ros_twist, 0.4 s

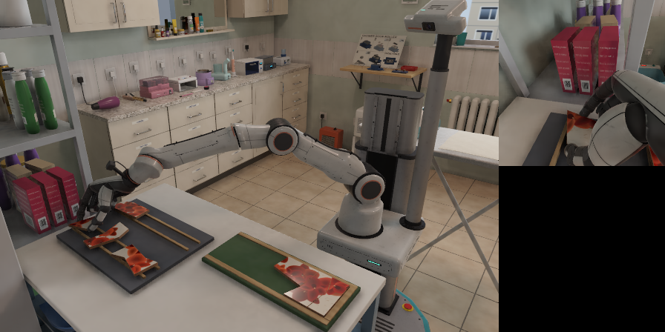R 723 -656 34, 63 -6 -78, -11 -99 0, 32, tips 22 32 176, 21 108 178, 9 62 91, -14 59 81, -31 59 74. Base. Camera 1244 387 686, -73 -55 -41, -59 81 -2

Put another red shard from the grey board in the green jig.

twist: {linear: {x: -0.030, y: 0.090, z: 0.059}, angular: {x: -0.02, y: -0.01, z: -0.11}}
gripper: {position: 0.019}
thumb: {thumb_x: 0.002, thumb_y: 0.003, thumb_z: -0.002}
index: {index_x: 0.000, index_y: 0.000, index_z: 0.000}
middle: {middle_x: 0.000, middle_y: 0.005, middle_z: -0.004}
ring: {ring_x: 0.000, ring_y: 0.007, ring_z: -0.003}
little: {little_x: -0.001, little_y: 0.002, little_z: -0.003}
cmd_vel: {linear: {x: 0.000, y: 0.000}, angular: {z: 0.000}}
